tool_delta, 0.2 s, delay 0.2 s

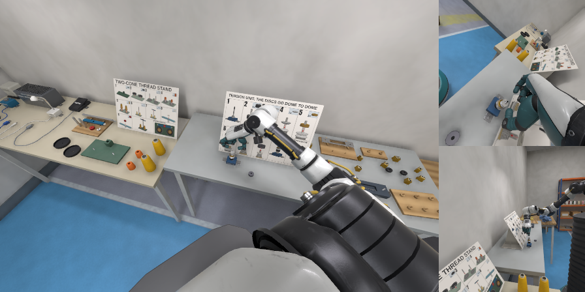R 62 587 472, 0 100 0, -98 0 18, 24, tips 17 20 106, 17 74 107, 6 43 74, -10 40 66, -21 39 60. Base. Head -32 50. Camera 688, 0 77 64, 100 0 0

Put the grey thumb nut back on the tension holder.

R520470485500500499505t499496500i499504500m500500500r500500500l500500500 B500500500
